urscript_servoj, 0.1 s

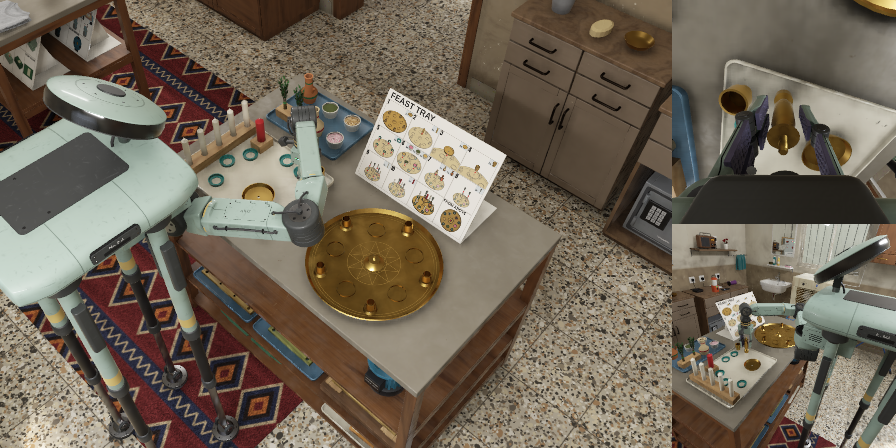R joints 67 98 -83 117 -79 92 -57, 651 -58 868, 0 0 -100, -96 -29 0, 39. Torso joints 618. Base. Camera -315 -1086 2377, 46 43 -78, 69 -73 1
servoj([1.1732, 1.7151, -1.4481, 2.0413, -1.3824, 1.6120, -0.9877])
rq_move(171)
set_torso([0.618])
set_base([0.000, 0.000, 0.0000])

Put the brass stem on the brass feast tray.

servoj([1.1752, 1.7102, -1.4557, 2.0453, -1.3907, 1.6052, -0.9869])
